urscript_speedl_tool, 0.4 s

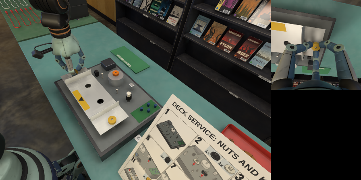R -218 385 431, 0 100 0, -31 0 95, 20, tips 0 -18 145, 16 9 145, -16 9 145. Base. Camera 1295, 5 75 66, 100 -6 0

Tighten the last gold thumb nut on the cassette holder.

speedl(in_tool([0.000, 0.001, 0.001, 0.00, -0.01, 1.71]), a=5)
rq_move(245)
set_thumb([0.000, 0.000, 0.000])
set_index([0.000, 0.000, 0.000])
set_middle([0.000, 0.000, 0.000])
set_base([0.000, 0.000, 0.000])
